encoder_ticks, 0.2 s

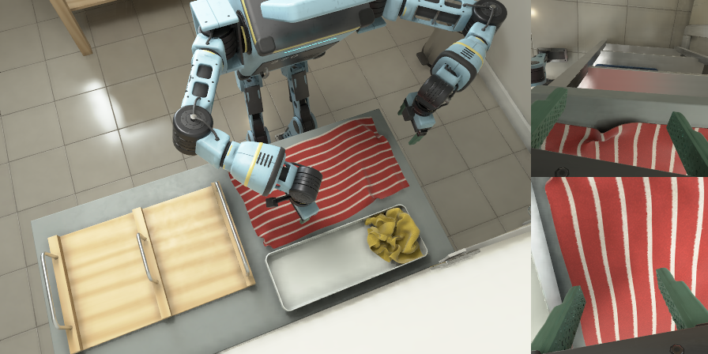R joints 130 33 -105 85 -78 84 -48, 571 -191 77, 0 0 -100, -99 -15 0, 71. L joints 124 56 -94 119 95 -90 144, 439 251 71, 0 0 -100, 99 -15 0, 99. Torso joints 409. Base. Camera 828 -433 1205, -32 16 -94, 35 93 4
3526,2421,857,3017,1157,3001,1496,71,3458,2684,981,3402,3126,1022,3689,99,409,0,0,2048

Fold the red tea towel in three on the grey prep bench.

3533,2415,870,3059,1158,3007,1460,68,3457,2652,990,3366,3131,1015,3599,94,409,0,0,2048
